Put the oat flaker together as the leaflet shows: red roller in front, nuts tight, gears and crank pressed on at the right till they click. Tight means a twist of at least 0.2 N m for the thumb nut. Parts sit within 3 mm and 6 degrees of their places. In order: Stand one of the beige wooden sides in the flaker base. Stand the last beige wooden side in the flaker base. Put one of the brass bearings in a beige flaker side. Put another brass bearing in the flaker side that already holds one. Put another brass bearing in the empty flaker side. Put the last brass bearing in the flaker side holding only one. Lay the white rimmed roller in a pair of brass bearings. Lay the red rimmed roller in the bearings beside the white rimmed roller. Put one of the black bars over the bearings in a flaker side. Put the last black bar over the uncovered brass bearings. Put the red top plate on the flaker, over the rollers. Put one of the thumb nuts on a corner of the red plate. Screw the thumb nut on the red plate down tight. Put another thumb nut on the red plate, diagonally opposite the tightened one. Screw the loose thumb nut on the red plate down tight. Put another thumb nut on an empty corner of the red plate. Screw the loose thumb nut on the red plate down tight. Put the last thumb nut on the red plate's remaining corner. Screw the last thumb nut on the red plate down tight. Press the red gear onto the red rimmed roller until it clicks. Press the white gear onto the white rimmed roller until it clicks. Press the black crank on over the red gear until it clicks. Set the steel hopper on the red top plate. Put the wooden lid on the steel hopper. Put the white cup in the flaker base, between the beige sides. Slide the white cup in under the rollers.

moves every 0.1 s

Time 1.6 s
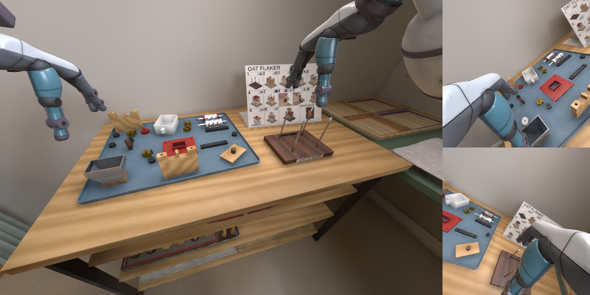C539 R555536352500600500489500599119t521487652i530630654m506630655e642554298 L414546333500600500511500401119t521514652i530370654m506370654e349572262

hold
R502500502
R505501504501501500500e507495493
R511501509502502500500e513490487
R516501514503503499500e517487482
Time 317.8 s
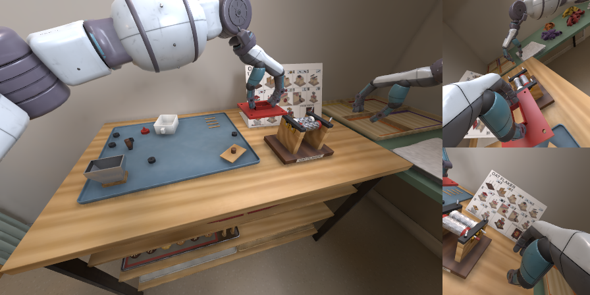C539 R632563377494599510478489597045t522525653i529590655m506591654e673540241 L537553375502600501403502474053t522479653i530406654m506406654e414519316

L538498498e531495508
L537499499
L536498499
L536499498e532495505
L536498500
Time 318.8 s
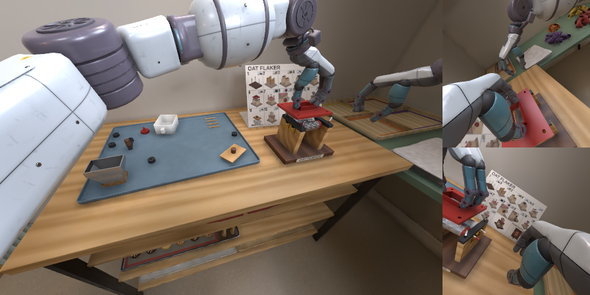C539 R632563377494599510478489597045t522525653i529590655m506591654e673540241 L575554376502600500403502474053t522479653i530406654m506406654e448517321

L518506502
L512503501
L505500500
hold
hold
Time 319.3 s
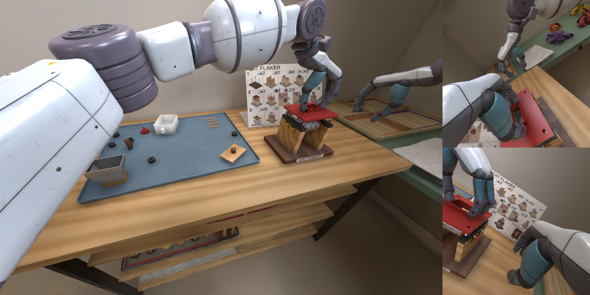C539 R632563377494599510478489597045t522525653i529590655m506591654e673540241 L580556377502600501403502474053t522479653i530406654m506406654e454519322

L500499500
hold
hold
hold
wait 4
L499500499500500501500
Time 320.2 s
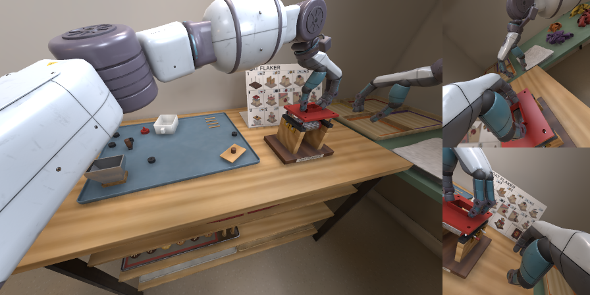C539 R632563377494599510478489597045t522525653i529590655m506591654e673540241 L580556377502600501403502474053t522479653i530406654m506406654e454519322

hold
hold
L500499499
hold
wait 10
L501500500
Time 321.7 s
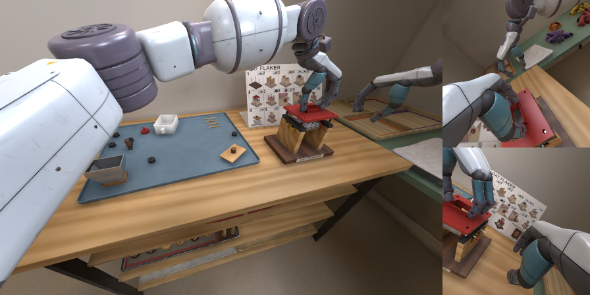C539 R632563377494599510478489597045t522525653i529590655m506591654e673540241 L580557376501600501403501474053t522479653i530406654m506406654e454518322

L501501500
L500501499
L499501499
L499501500
L500501500
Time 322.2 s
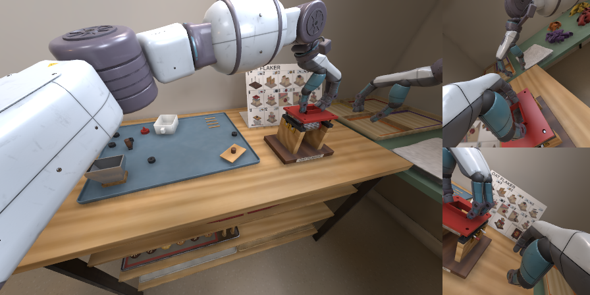C539 R632563377494599510478489597045t522525653i529590655m506591654e673540241 L580558376501600501403501474053t522479653i530406654m506406654e454519322

L500501500
L500501500
L500501500
L500502500
L500503500
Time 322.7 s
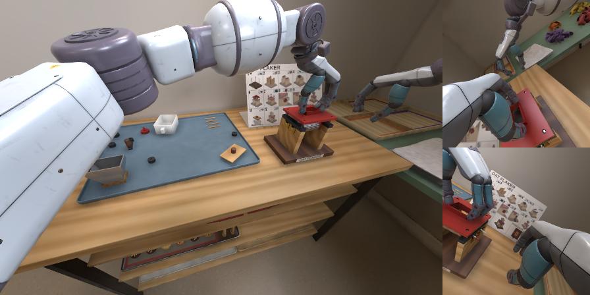C539 R632563377494599510478489597045t522525653i529590655m506591654e673540241 L580559376501600501403501474053t522479653i530406654m506406654e454520322

L500503500
L500503499
L500503499e500498500
L500503499
L500502500
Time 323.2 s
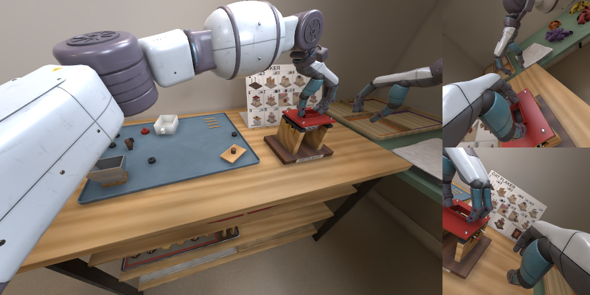C539 R632564377494599510478489597045t522525653i529590655m506591654e673540241 L580562376501600501403501474053t522479653i530406654m506406654e453521322

L500504499
L500503499
L500502499
L499501500
hold
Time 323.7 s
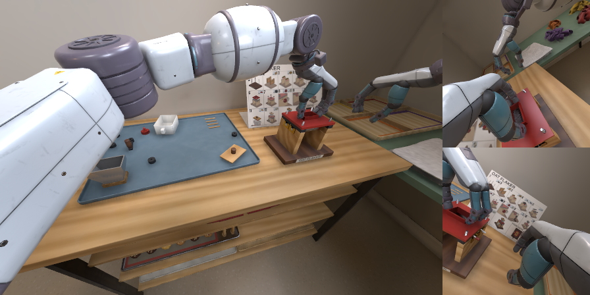C539 R632564377494599510478489597045t522525653i529590655m506591654e673541241 L580563376501600501403501474053t521479653i530406654m506406654e453522322

L500501500
L500502500
L500502500
L500503500
L500499500
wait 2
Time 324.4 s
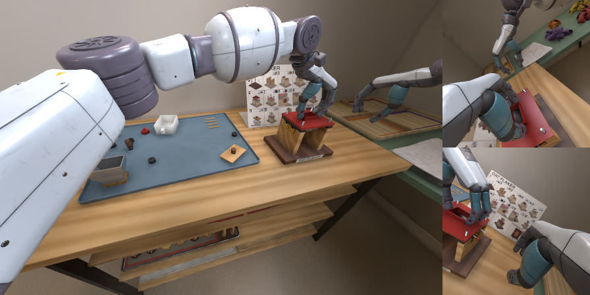C539 R632564377494599510478489597045t522525653i529590655m506591654e673540241 L580564376501600501403501474053t521479653i530406654m505406654e453522322

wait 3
L500500500t501487498i499508499m501505499
Lt500497500i500502500m500501500
Lt500501500i500499500m500499500
hold
Lt500501500i500499500m500499500
Li500499500m500499500
Lt500503500i500496500m500496500
Lt500507500i500493500m500493500
Lt500506500
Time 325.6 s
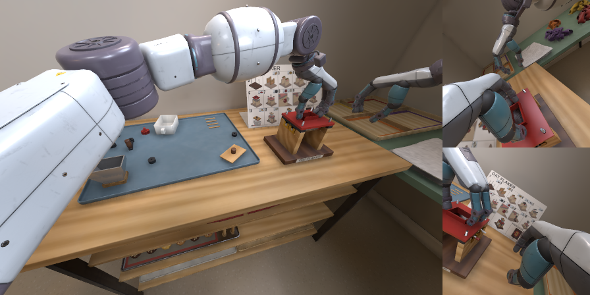C539 R632564377494599510478489597045t522525653i529590655m506591654e673541241 L580564376501600501403501474063t521484653i530401655m506400655e453522322

hold
Lt500501500
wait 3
L499498500
L498496500
L496492501
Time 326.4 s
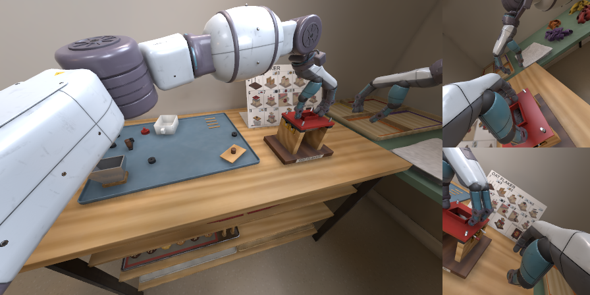C539 R632564377494599510478489597045t522525653i529590655m506591654e673541241 L580563376501600501403501474070t521488653i530397655m506397655e453522322

L494489502
L492485501
L491484500
L491484501
L492487501
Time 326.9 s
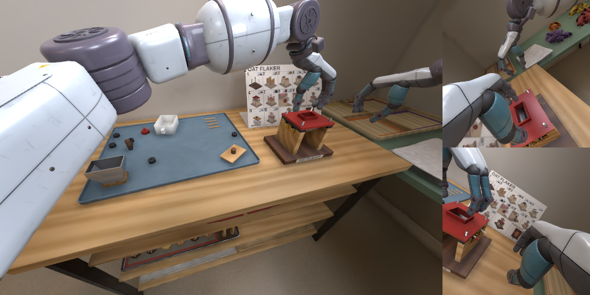C539 R632564377494599510478489597045t522525653i529590655m506591654e673541241 L576556377501600501403501474070t521488653i530397655m506397655e450519322

L495491500
L496494499e498493499
hold
L499498500
hold
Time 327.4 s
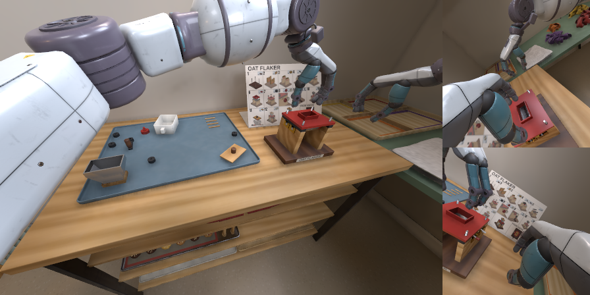C539 R632563377494599510478489597045t522525653i529590655m506591654e673540241 L574552377501600501403501474070t521488653i530397655m506397655e448516321

hold
hold
Lt500502501i499496501m500506498
Lt500510501i496487501m500522487
Lt500519500i493481500m501540467
Lt500521498i493482498m503540452
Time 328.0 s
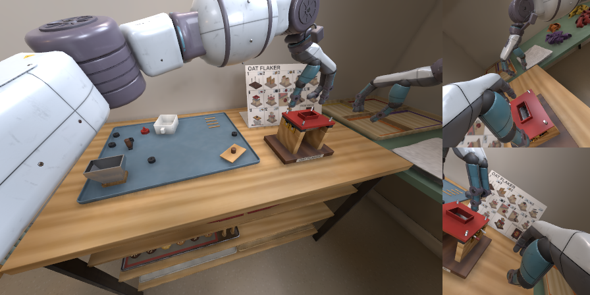C539 R632563377494599510478489597045t522525653i529590655m506591654e673540241 L574552377501600501403501474076t521502654i525380655m505430631e448516321

Lt500516498i495486497m504524454
hold
Lm500502489
Lm500501497
Lt500498501i500502501
L496500502500499501500i500503501m500500499
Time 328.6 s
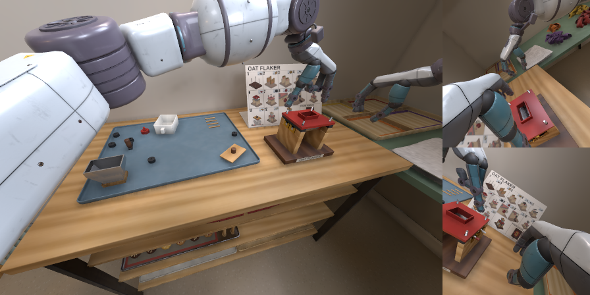C539 R632563377494599510478489597045t522525653i529590655m506591654e673540241 L574552377501600501403501474085t521513652i521371653m509446594e448516321

L492500503500497501500t500494501i500501500
L486500505500493500500i500503501
L481501507500490500500t501496500i500505501
L475501509500488500500
L471501510499486500500t500496501i500508502m500500499e473490495
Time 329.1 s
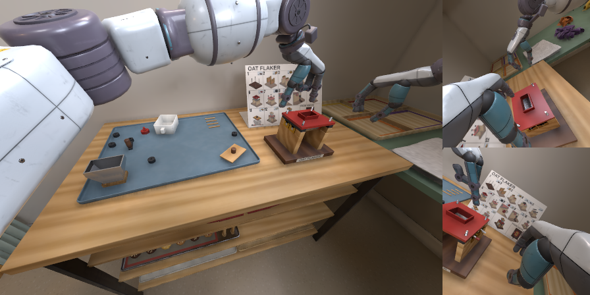C539 R632563377494599510478489597045t522525653i529590655m506591654e673540241 L566553380500600501408501461074t522506653i522377655m509446593e441514320

L471502511499485500500t500498500i500502500m499500500
L473503511500485500500t500495500i500504500m499500500
L474505510500485500500m500500501e479489494
L473503509500485500500t500495500i500504500m501500500
L473503509500485500500t500495500i500504500
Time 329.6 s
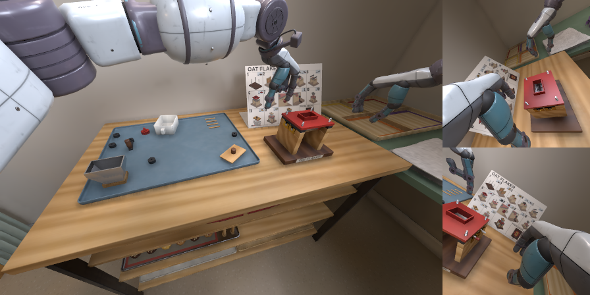C539 R632564377494599510478489597045t522525653i529590655m506591654e673541241 L551555385501600500422500437066t522500653i522383655m508446593e428509317

L474505509500485501500t500495500i500505500
L476506509500485501500t500495500i500507500e487488493
L477506508500485500500t500494500i500504500
L478508508500485500500i500506500
L477509508500485501500t500494500i500505500
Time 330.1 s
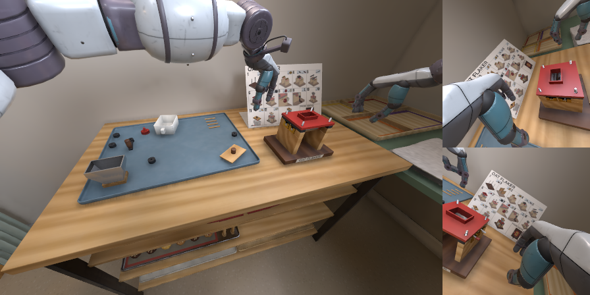C539 R632564377494599510478489597045t522525653i529590655m506591654e673541241 L538558390501600500442500418054t522492653i522391655m509446593e421505314

L477511508500485501500i500507500e491492495
L478514507500485500500t500495500
L479517507500485500500t500493500i500504500
L480521506500485501500i500505500
L482522506500485501500t500493500i500508500e498498498
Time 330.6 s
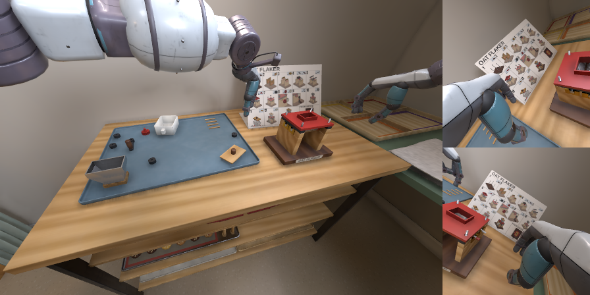C539 R632565378494599510478489597045t522525653i529590655m506591654e673541241 L526567394500600500467500406041t522484653i522399655m509446593e416504313

L483522505500485500500i500505500
L484524504500485501500t500494500i500505500
L485524504500485501500t499497500i500506500
L487523504500487501500t499497500e503503502
L489520504500489500500t500497500
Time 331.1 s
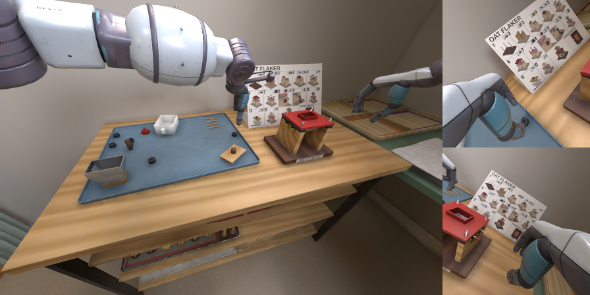C539 R632564377494599510478489597045t522525653i529590655m506591654e673541241 L518578396500600499493499400030t521478653i522409655m509446593e416505313

L493515502501492500500t500496500
L495511500500495501500i501505499m500500499
L498505500500497501500t501492499i502510498m500500496
Lt500499500i500499500m499500500
Li499496501
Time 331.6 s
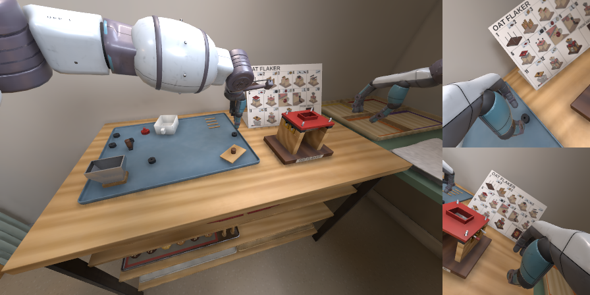C539 R632564377494599510478489597045t522525653i529590655m506591654e673541241 L516583396500600500503500400019t522471653i523416654m509446590e417506313

hold
Lm500500501
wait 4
L500503501
L500507501
L500511502
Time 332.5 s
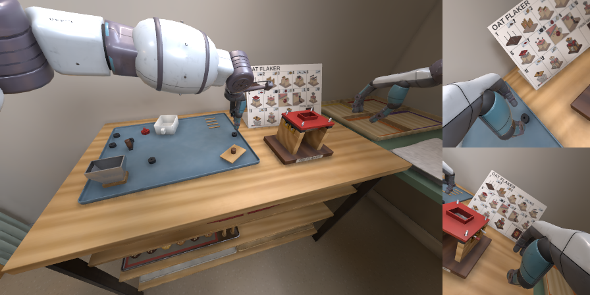C539 R632564377494599510478489597045t522525653i529590655m506591654e673541241 L516585397500600500503500400024t521473653i522411655m508446593e417507314

L499513502e502504502
L499516503
L499519503
L499519503
L499517502
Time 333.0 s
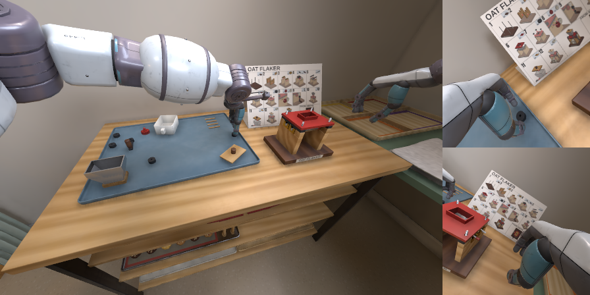C539 R632564377494599510478489597045t522525653i529590655m506591654e673541241 L515593398500600499503499400024t521473653i522411655m508446593e418511315

L499511502e500504501
L499508501
hold
hold
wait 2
L500501500
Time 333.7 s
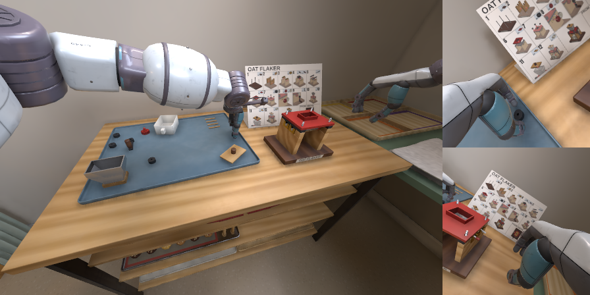C539 R632564377494599510478489597045t522525653i529590655m506591654e673541241 L515597398500600500503500400024t521473653i522411655m508446593e418513316

L499502500
L499503500
L500503501
L500502501
L500502500
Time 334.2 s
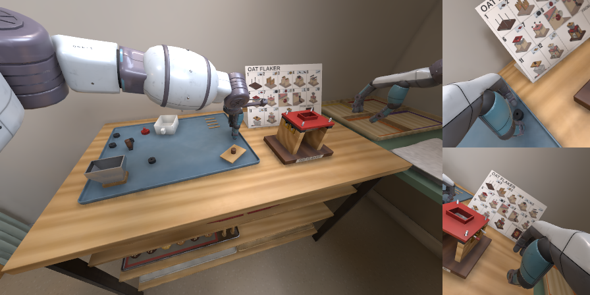C539 R632564377494599510478489597045t522525653i529590655m506591654e673541241 L515598399500600500503500400024t521473653i522411655m508446593e418514316

hold
L500502500
L500502501
L501503500
L501503500
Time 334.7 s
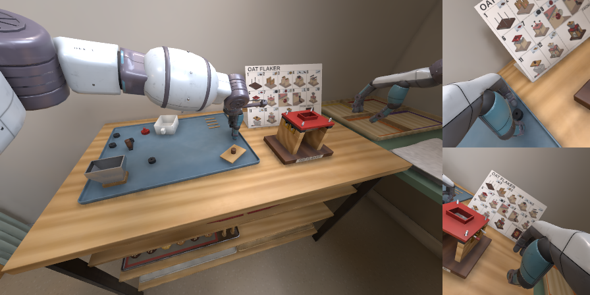C539 R632564377494599510478489597045t522525653i529590655m506591654e673541241 L515599399500600500503500400024t521473653i522411655m508446593e418514316

L500500500
hold
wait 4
Lt500499500i500502500
L500501499t500497500i500504500
Lt500494499i501507499m500500498
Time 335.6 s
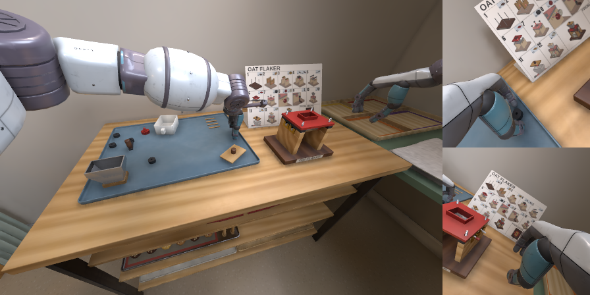C539 R632564377494599510478489597045t522525653i529590655m506591654e673541241 L515599399500600500503500400022t521472653i522412655m508446593e418514316

Lt501490498i502511498m500501496
Lt501490498i502510498
L500500500m500500496
Li500505499m500500496
Lt500496499m500500496
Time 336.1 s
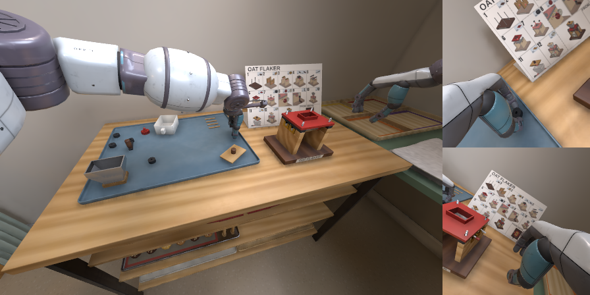C539 R632564377494599510478489597045t522525653i529590655m506591654e673541241 L515599398500600500503500400010t522464652i524421654m508446586e418515316

Lt500495499i500505499m500500496
Lt500494499i501505499m500500496
Lm500500496
Li501506499
Lm500499498
Lt501494499m500499498
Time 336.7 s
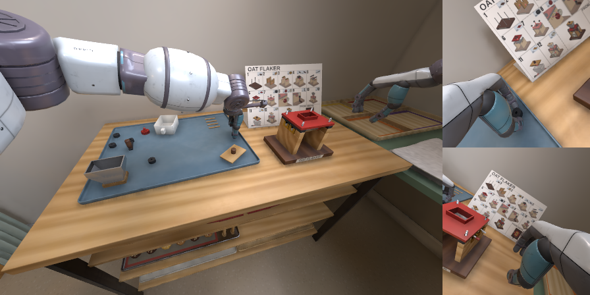C539 R632564377494599510478489597045t522525653i529590655m506591654e673541241 L515599398500600500503500400010t522464652i524421654m508446580e418515316

Li501507498m500498498
L500499500
L500497499
L500496499
L500495500
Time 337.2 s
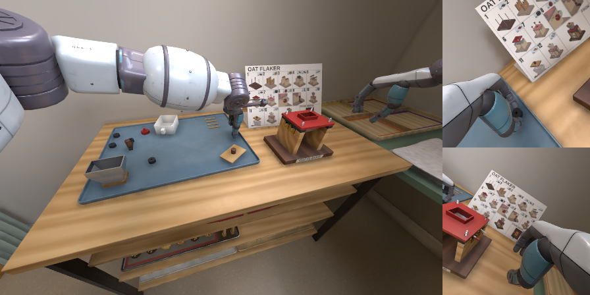C539 R632564377494599510478489597045t522525653i529590655m506591654e673541241 L515598398500600500503500400011t521464652i524421654m508444579e418514316

L500493501
L500491501
L500491501
L499493500
L499495500
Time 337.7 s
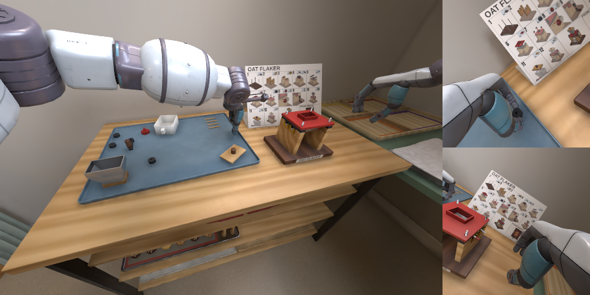C539 R632564377494599510478489597045t522525653i529590655m506591654e673541241 L515594399500600500503500400011t521464652i524421654m508444579e417513316

L500496500
hold
hold
hold
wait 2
L501495501500501500500t502492499e501495499
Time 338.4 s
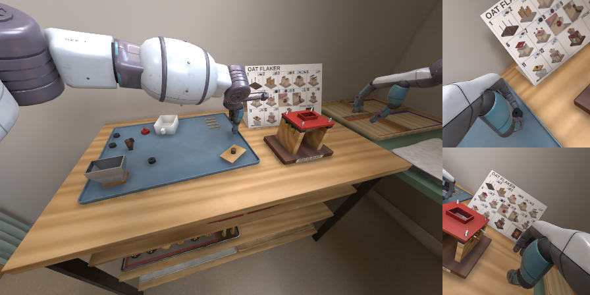C539 R632564377494599510478489597045t522525653i529590655m506591654e673541241 L515593399500600500502500400011t521464652i524421654m508444579e417512315

L503489501500502500500
L505481500500504500500
L507477498500505500500
L511470499500506500500e502486496
L514467499500508500500
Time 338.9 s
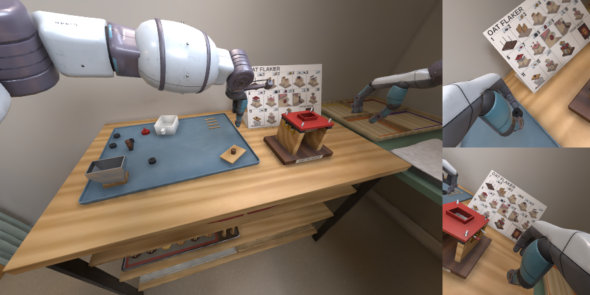C539 R632564378494599510478489597045t522525653i529590655m506591654e673541241 L519582399500600500494500400011t522464653i524421654m508444579e418508314

L516468499500510500500
L516472499500511500500
L518474499500512499500e506493499
L520475498500514499500
L522476496500515500500
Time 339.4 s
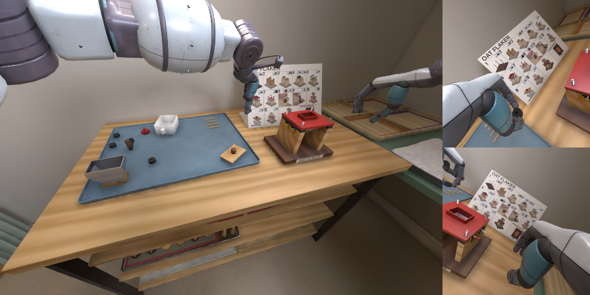C539 R632564377494599510478489597045t522525653i529590655m506591654e673541241 L528566398500600500471500404011t522464653i524421654m508444579e421503314

L524477495500515500500
L525480496500514500500
L526483497500514499500e514501504
L528486497499515499500
L528489497500515499500
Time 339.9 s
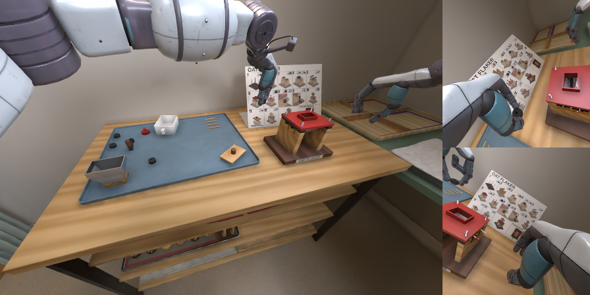C539 R632564378494599510478489597045t522525653i529590655m506591654e673541241 L541558396500600500449500414011t522464653i524421654m508444579e427504316

L529494497500514500500
L529496498500514500500e522508506
L532500496500514500500
L534500495500513499500
L537502495500513499500
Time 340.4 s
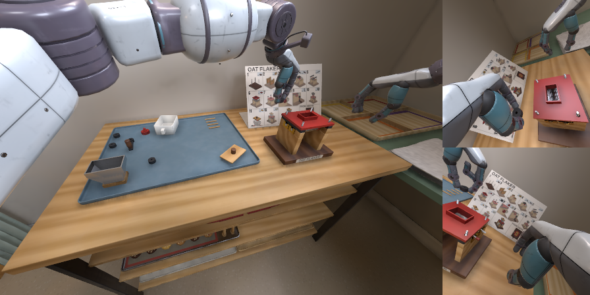C539 R632564377494599510478489597045t522525653i529590655m506591654e673541241 L559556394500600499427499432011t522464653i524421654m508444579e440510319

L539502496500514499500e534511505
L540502496500514500500
L541500497501513500500
L539502497500512500500
L537504498500511499500
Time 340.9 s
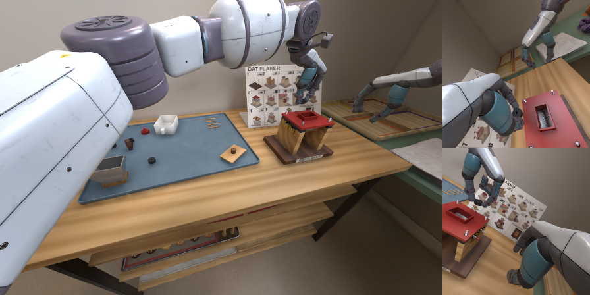C539 R632564377494599510478489597045t522525653i529590655m506591654e673541241 L580556392499600499413499451011t522464653i524421654m508444579e460516321

L531506499500508499500
L525508499501505500500e527506497
L517506499501503500500
L511504499501502500500
L505503501
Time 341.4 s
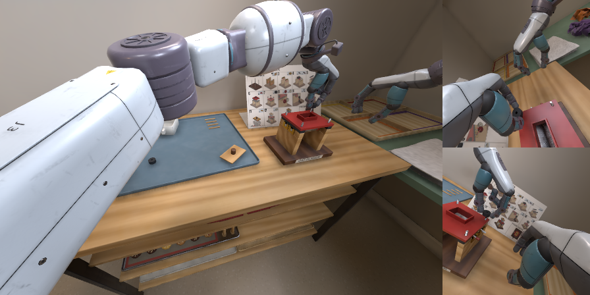C539 R632565378494599510478489597045t522525653i529590655m506591654e673541241 L590560392499600500409499458011t522464653i524421654m508444579e473521320

L502500501
hold
Li500506499
hold
hold
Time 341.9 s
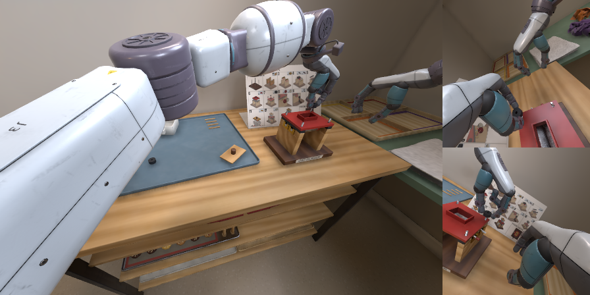C539 R632564378494599510478489597045t522525653i529590655m506591654e673541241 L591560392500600500409500458010t522463653i523420654m508444579e474521320

Lt501492498i501508498
hold
hold
L500501500
L500501501
L500502502
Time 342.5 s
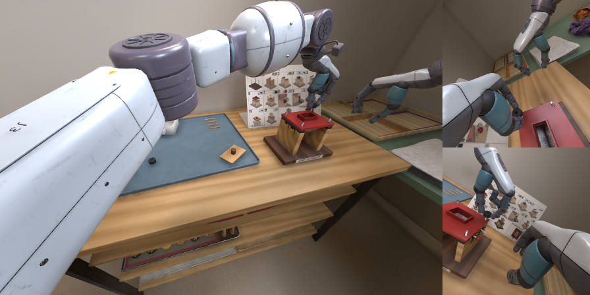C539 R632564378494599510478489597045t522525653i529590655m506591654e673541241 L591560392500600500409500458010t522463653i523420654m508444579e474521320

L499503501
L500503501
hold
hold
L500500500
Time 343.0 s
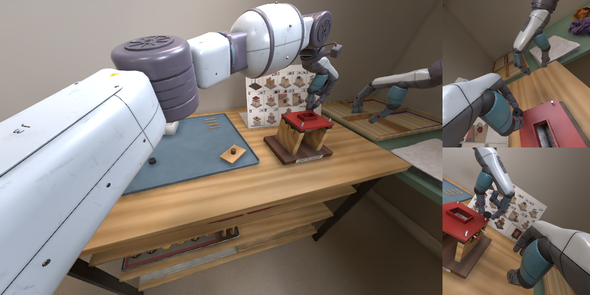C539 R632565378494599510478489597045t522525653i529590655m506591654e673541241 L591561393500600500409500458010t522463653i523420654m508444579e474522320

hold
hold
hold
hold
hold
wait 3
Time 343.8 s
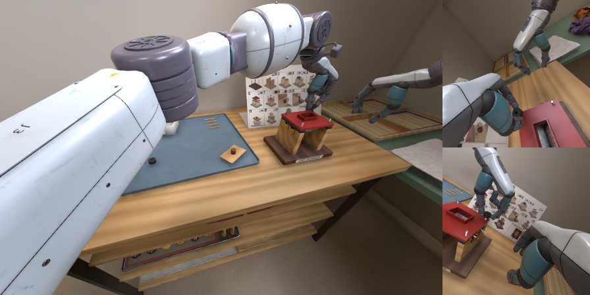C539 R632565378494599510478489597045t522525653i529590655m506591654e673541241 L590561393500600500409500458010t522463653i523420654m508444579e474522320

L500501500
hold
L500502500
hold
L499502500t500492498
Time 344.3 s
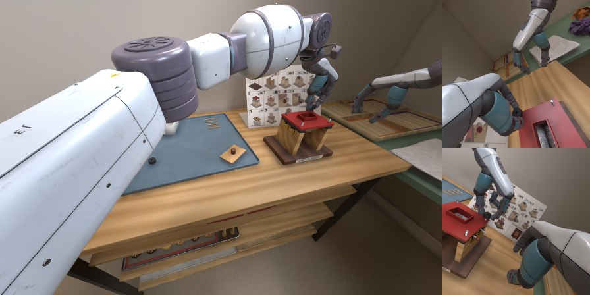C539 R632565378494599510478489597045t522525653i529590655m506591654e673541241 L590562393500600500409500458010t522463653i523420654m508444579e474522320

hold
L500502500
L500502499
hold
L500501500
